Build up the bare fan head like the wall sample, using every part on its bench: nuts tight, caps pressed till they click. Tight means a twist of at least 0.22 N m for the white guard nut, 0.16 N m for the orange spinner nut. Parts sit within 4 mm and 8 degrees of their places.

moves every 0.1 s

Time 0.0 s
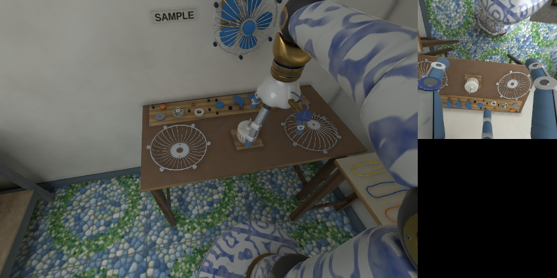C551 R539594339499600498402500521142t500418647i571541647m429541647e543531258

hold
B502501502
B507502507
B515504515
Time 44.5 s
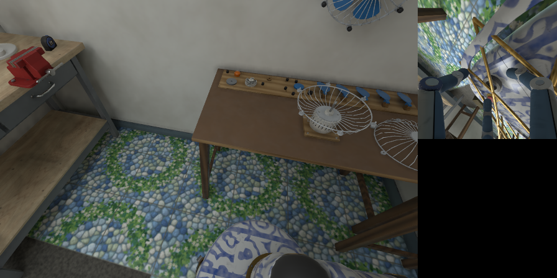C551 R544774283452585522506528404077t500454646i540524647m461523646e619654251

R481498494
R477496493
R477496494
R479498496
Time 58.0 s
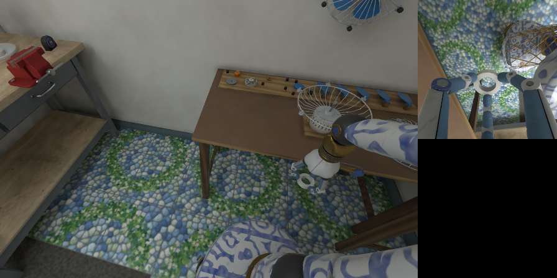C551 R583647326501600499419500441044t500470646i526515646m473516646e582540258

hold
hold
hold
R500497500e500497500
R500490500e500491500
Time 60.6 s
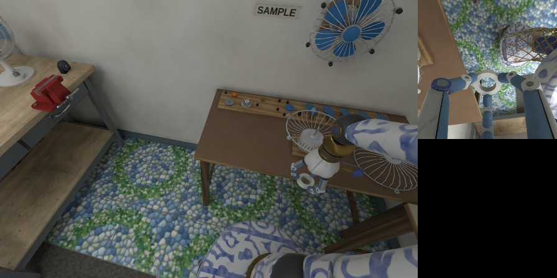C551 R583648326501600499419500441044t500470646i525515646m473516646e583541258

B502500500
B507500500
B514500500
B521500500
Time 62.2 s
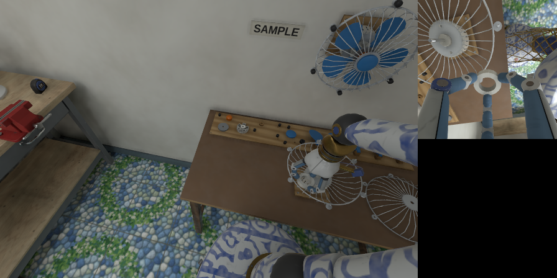C551 R583648326501600498419500441044t500470646i525515646m473516646e583541258

Ri481488491 B530500500
B524499500
B516499500
B509500500
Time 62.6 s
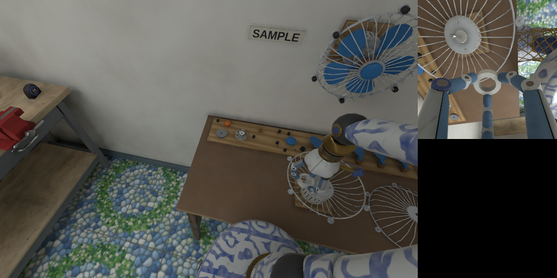C551 R583648326501600498419500441044t500470646i526515646m473516646e583541258

hold
hold
hold
hold
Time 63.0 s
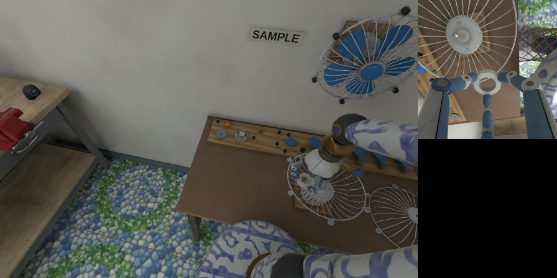C551 R583648326501600499419500441044t500470646i526515646m473516646e583541258

hold
R513503503500494500500
R528506507500487500500
R542507510500481500500
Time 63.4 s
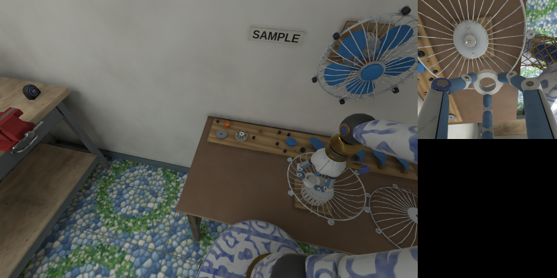C551 R591649328501600498427500432044t500470646i526515646m473516646e588544258

R549507510500477500500
R548509509500477500500
R541512509500481499500
R525517506500488498500
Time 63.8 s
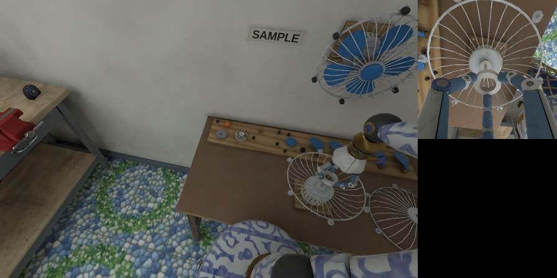C551 R609654332500600498450499413044t500470646i526515646m473516646e603555259

R510521503
R501523501
R499524501
R499521501
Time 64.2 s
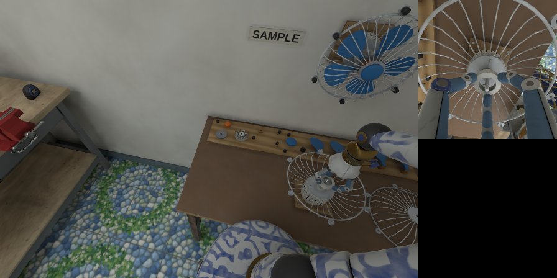C551 R611663333502600498452499412044t500470646i526515646m473516646e607560263

R499516501
R499508501
R500502500
hold
R500500500
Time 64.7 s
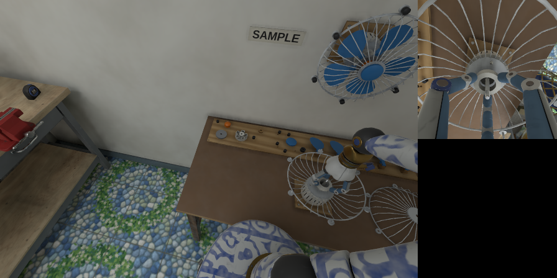C551 R610667333502600498452500412044t500470646i526515646m473516646e608561264

Ri480490491
hold
hold
R500499501
hold
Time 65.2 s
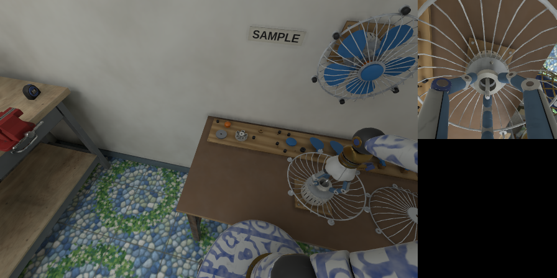C551 R610667333502600499452500412044t500470646i525515646m473516646e608561264

hold
hold
R500504499
R499508499
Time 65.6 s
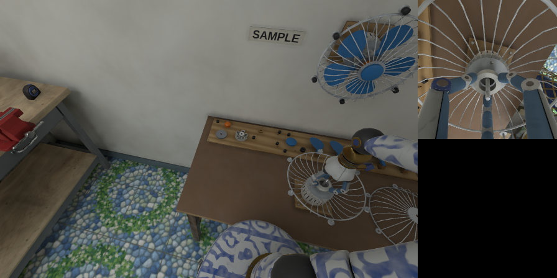C551 R610668333502600499452500412044t500470646i525515646m473516646e608562265

R499508500
R499506500500502500500
R500503500500514500500
R500503500500529500500i481488491m518490493e496496504
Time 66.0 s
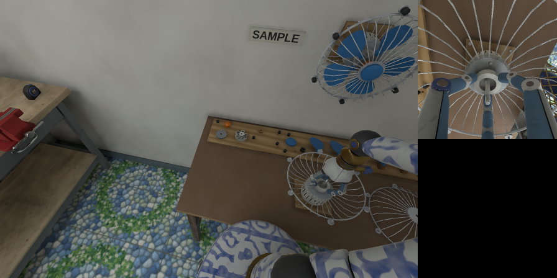C551 R610670333501600498440500420043t500471646i525516646m475516645e608562266

R500503501500543500500
R500503501500553500500
R500503500500558500500
R500503500500559500500
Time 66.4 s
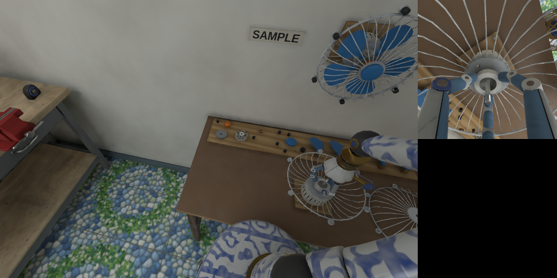C551 R610670333500600498404500473043t500471646i527515646m476517645e603557270

R500503500499558500500
R499503500499558500500i478490491m515489494
R499503500499558500500e486491512
R499503500500559500500
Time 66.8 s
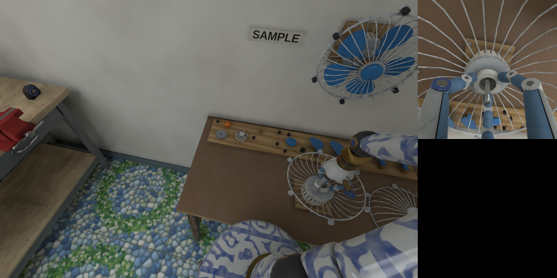C551 R609670333498600499417499555043t500471646i526515646m476516645e596552275

R499503500499558500500
R499503500499559500500
R499503500499559500500
R499503500500558501500
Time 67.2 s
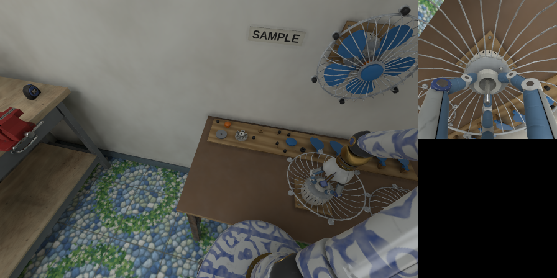C551 R608670334499600501498499600042t500471646i525515646m476515644e589549280

R499504500500558501500e490498511
R499504500500559501500e491499511
R500504501499558501500
R500504501500558501500t500515494i481487491m515491495
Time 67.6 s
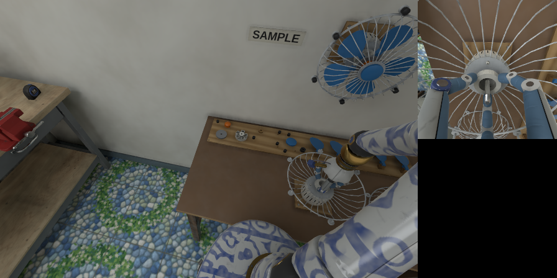C551 R609670334500600502574499567042t500471646i525516646m476514645e584547284

R500504501500559501500
R500504501500559501500
R500504501500559501500
R500504501500558500500
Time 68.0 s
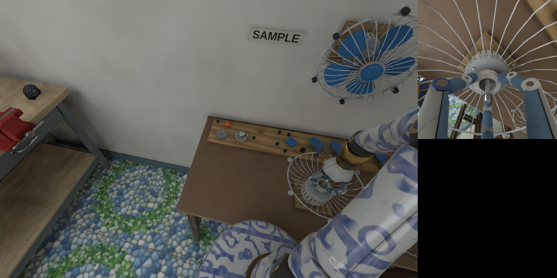C551 R609670335501600502600499498042t500471646i525516646m476515645e578546289

R500505501501558500500e492501510
R500505501501559500500e492502509
R500504500501559500500i481486491m515491495e491502510
R499504500501558500500
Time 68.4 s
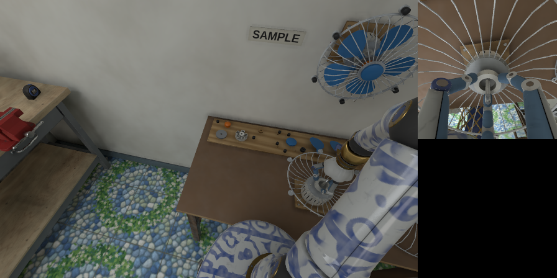C551 R610670334502600500564499423042t500471645i525516646m476515645e573546293

R499504500501558500500
R500504500500558500500
R500504500500559500500
R500504500501559500500
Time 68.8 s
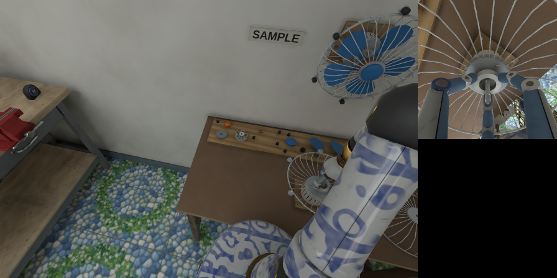C551 R610670334501600499474499403042t500471645i525515646m476515645e568547298

R500505499500559499500
R500505499499556499500e476509524
R500505500500544499500i481486490m514491495e472512526
R500504501500529499500e477511521
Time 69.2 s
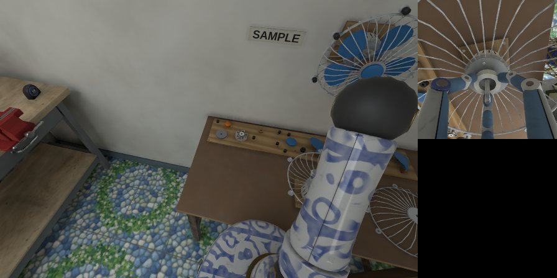C551 R610670333500600499417499444042t500471645i525515646m476514645e560549305

R500504501500516499500e488507513
Re495504506
hold
hold
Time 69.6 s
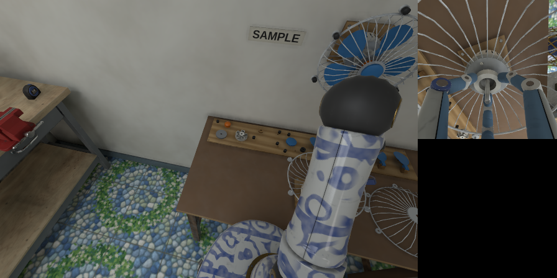C551 R610670333500600499413500452042t500471645i526515646m477515645e556550308

R500497500499494499500e496500501
R501491500499486500500e493498499
R500491501500474500500i482485490e498496496
R500496500500463500500e505494492
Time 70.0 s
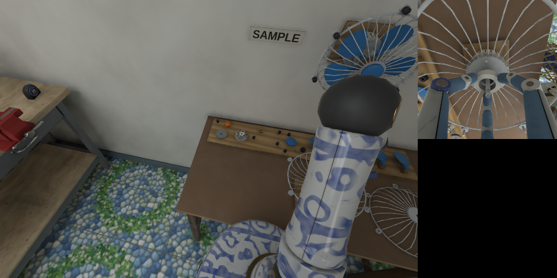C551 R610667333501600498425499434041t500471645i524515645m476514646e555550307

R500499500500459500500
R500500500500458500500
R500500500500458500500
R500500500500458500500i483484491
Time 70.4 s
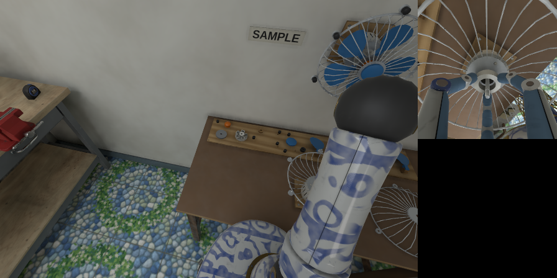C551 R610667333502600499485499401041t500471645i524515645m476514646e559548303

R500500500500458500500
R500500499500458500500
R500500499500459500500
R500500500500459501500
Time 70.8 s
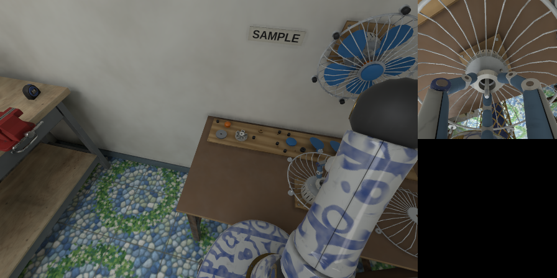C551 R610667334502600500545499411041t500471646i525515645m476514646e562546300

R500500500500458501500
R500500500500458500500
R500499500500459500500i484484491m515493493
R500499500500458500500
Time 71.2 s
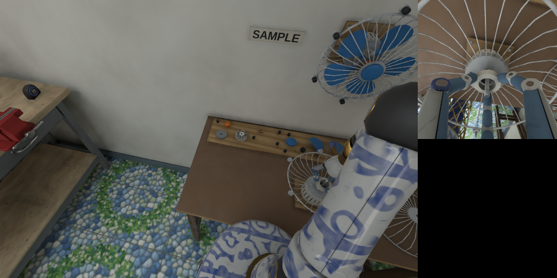C551 R610667334502600500585499448041t500471646i525514645m476514646e566545297

R500500499500458501500
R500500499500458501500
R500500500500458500500
R500499500500458500500
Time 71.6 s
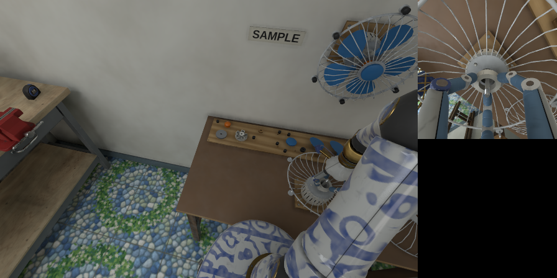C551 R609667334501600501599499516041t500471646i525514645m476514646e569545294

R499499500500458501500
R500500501500458501500
R500500501500459500500
R500500500500458500500
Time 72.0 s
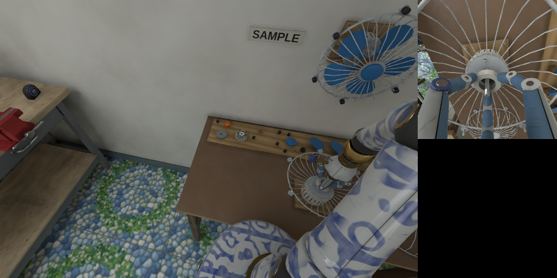C551 R609667334500600501571500571041t500471646i525514645m476514646e573545291

R499500500500458500500
R500500500500458500500i483484491m514492494
R500499500500458500500
R500499500500458501500
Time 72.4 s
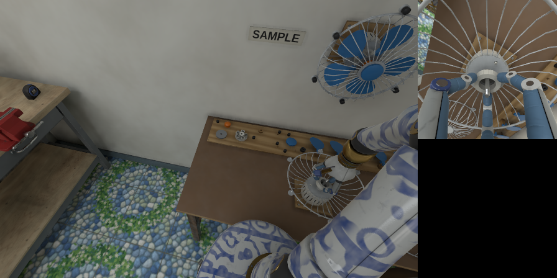C551 R608667334499600500515500599041t500471646i525514646m476514646e576545288

R500500500500459501500e512501491
R501500500500459500500
R500500500500458500500
R499500500500458500500
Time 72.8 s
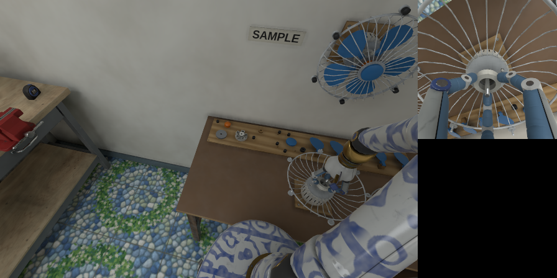C551 R608667333499600499455500589041t500471646i525514645m476514646e580545285

R499500500500458500500
R500500500500458500500
R500500501500458500500
R500500501500458500500t501516494m513492494
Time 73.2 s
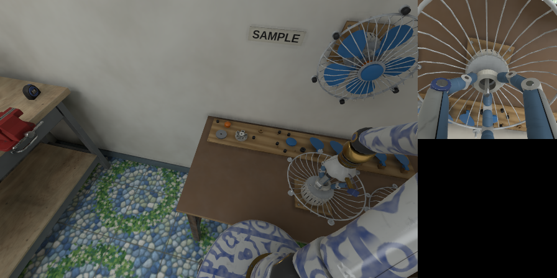C551 R609667333499600499415500552041t500471646i525514645m476514646e584546282

R500500500500458500500
R500500499500459500500
R500500500500459500500
R500500500500458500500
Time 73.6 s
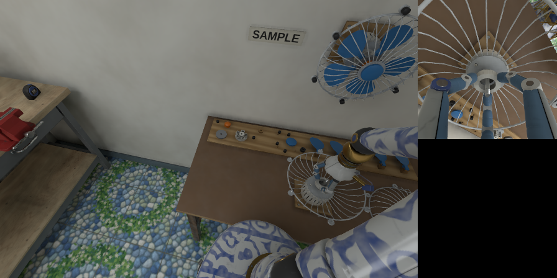C551 R609667333500600498400500492041t500471646i525514645m476514646e588547279

R500500500500458500500
R500500499500458500500e516508488
R500500500500458500500
R501500500500460501500
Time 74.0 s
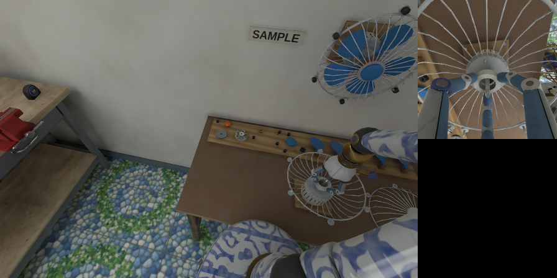C551 R609667333501600498424500435041t500471646i525514645m476514646e594550274

R500500500500468500500
R500500499500478500500
R500500500500488500500
R500500500
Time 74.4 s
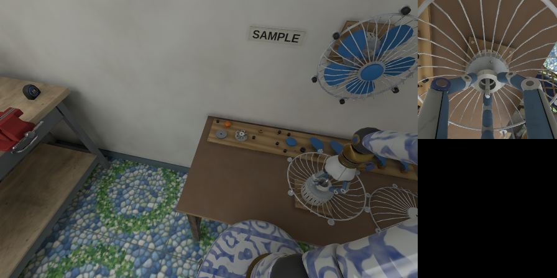C551 R610667333502600499452499412041t500471646i525514645m476514646e597552272

Rt501515494i482484491m512491494
hold
R500501500
R500504500
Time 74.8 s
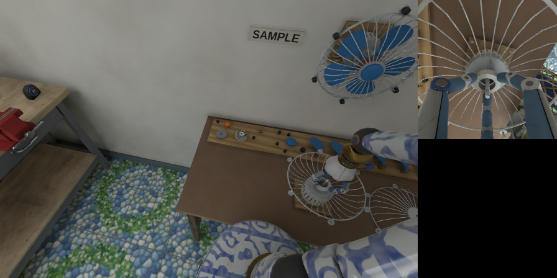C551 R610667333501600499452499412041t500470646i525513646m476513646e597552272

R499507499
R499507500
R500505500500502500500
R500504500500514500500
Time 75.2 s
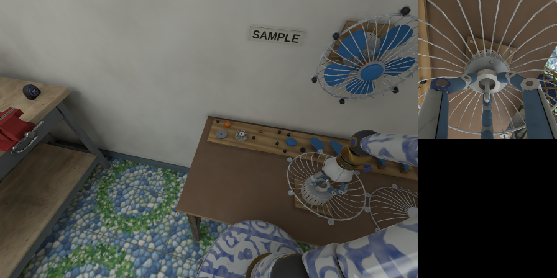C551 R610670333501600499451500413041t500470645i525513646m476514646e598553273

R501504500500529500500
R501503501500543500500t501515495i483486492m512492495
R501503501499553500500
R501503501499557500500t501516494
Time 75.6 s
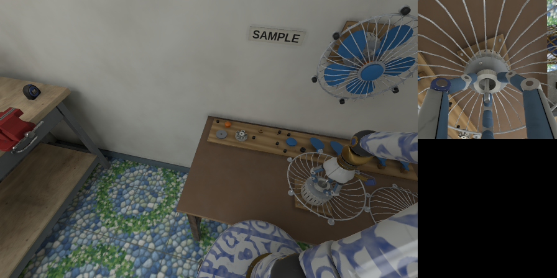C551 R609670333499600498407499463041t500471645i526513646m476514645e594550277

R501503501499559499500
R501503500499559499500t501517494i482485491m511491495
R501503500500559500500
R501504500500558500500t501516494
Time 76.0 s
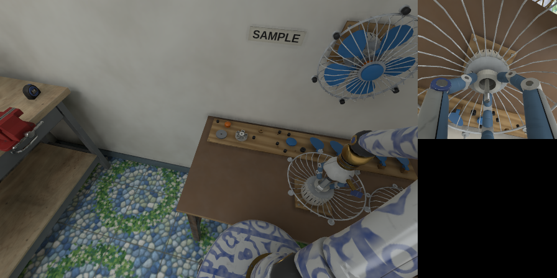C551 R609670333498600500411499546041t500471645i526513646m476514645e587548281

R501504500499559500500t501515495i483486491
R501504499499558500500
R501504499499559500500
R501504499499559501500t501516494i482485490
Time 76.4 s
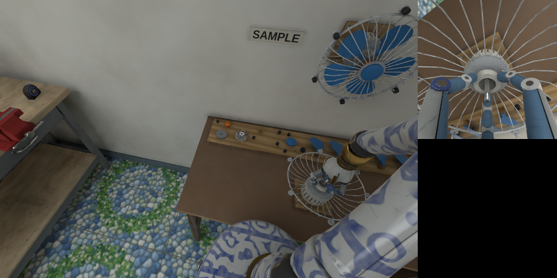C551 R609670334499600501467499594041t500471645i526513646m476514645e581546286

R500504499499558501500
R500504498499559501500
R500504498499559501500t501515495i482486491m511490496
R500504499500559501500
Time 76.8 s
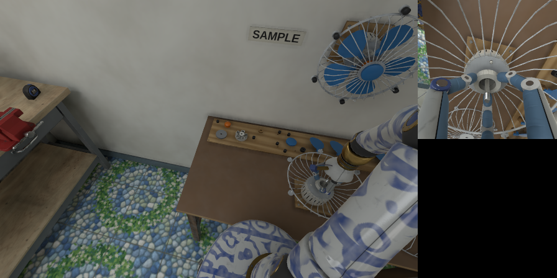C551 R609670334499600502558499581041t500471645i526513646m476514645e576546290

R499503499500558500500e492501510
R499504499499558500500t501516494i481485490
R499504499500559501500
R498504499500558501500
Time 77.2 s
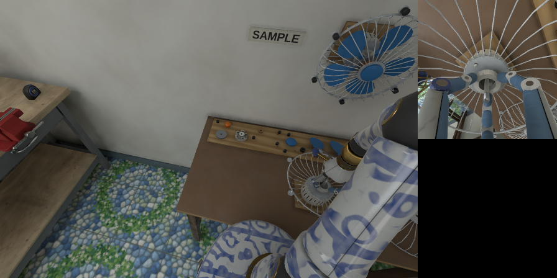C551 R610670334501600502600499509041t500471645i525514646m476514645e571546294

R498505499500559501500
R499505500500559500500t501515495
R499505500500558500500t501515495i483486491m511490495
R498505501501558500500
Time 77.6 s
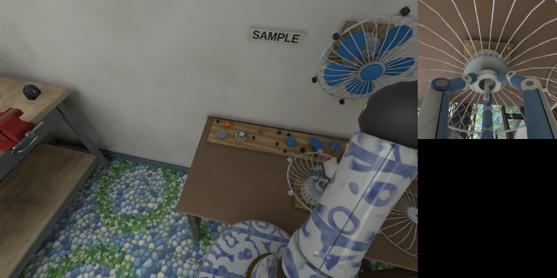C551 R610670334502600500579499439041t500471645i525514646m476514645e566547299

R498504501501559500500t501516494i482486491
R498504501500559500500t501515494
R499504501500558500500
R499504501500558500500
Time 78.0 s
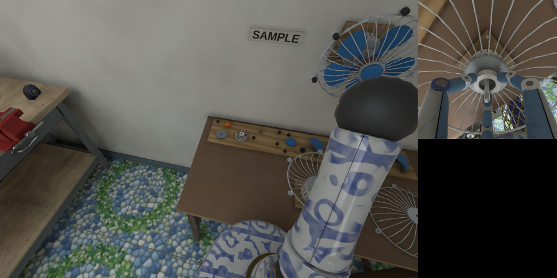C551 R610670333501600499495499400041t500471645i525514646m476514645e560549304

R499504501500558499500
R500504501500558499500
R500504501500557499500e489508511
R500504501500545500500t501515495i481485490e489509511
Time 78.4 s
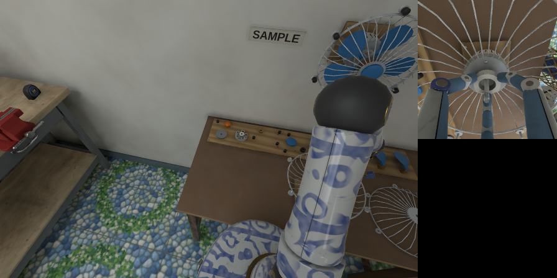C551 R609670333500600498423499436041t500471645i525514646m476514645e555551309

R500504501500530500500e487511514
R500504501500515499500e490508511
hold
Rt501516494i482486491m511491495
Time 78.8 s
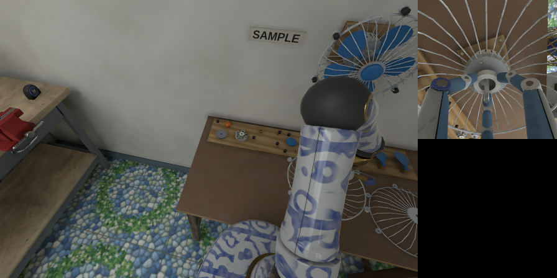C551 R609670333500600499413500451041t500471645i525513645m475514645e551553312

hold
R500503501
R500497501499494500500
R500492501499485500500
R500492500500473500500t501516494i482485490m512492495
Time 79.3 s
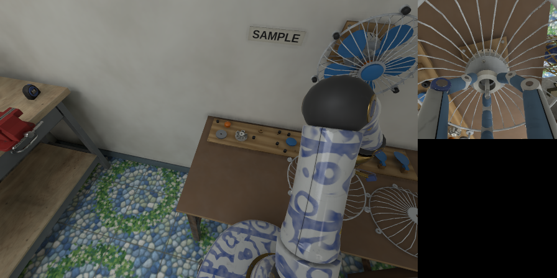C551 R609668333500600498421499438041t500471645i524514645m475513646e551552311

R500496500500463500500
R501499500500459500500
R501499500500459500500
R500499499500459500500
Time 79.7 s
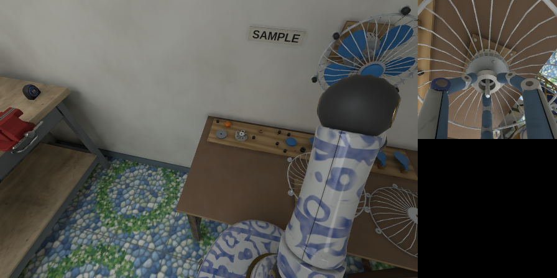C551 R610667333501600498470499405041t500471645i524514645m475513646e555550307

R500499500500458500500
R500500500500458500500
R500500500501458500500
R500501499500459501500
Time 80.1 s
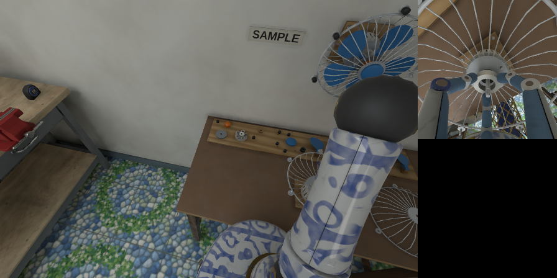C551 R610667334502600500532499405041t500471645i524514645m474513646e559547303

R501500500500459501500
R501500501500458500500
R500500500500458500500t501516495i483484491m513493495
R499500500500458500500
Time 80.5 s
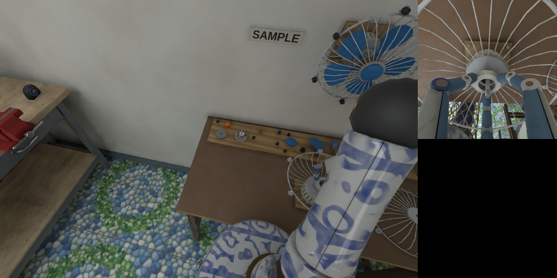C551 R610667334502600500581499442041t500471646i524514645m475513646e563546300

R500499500500459501500
R500499499500458501500t501516494
R500500499501458500500
R500500500501458500500
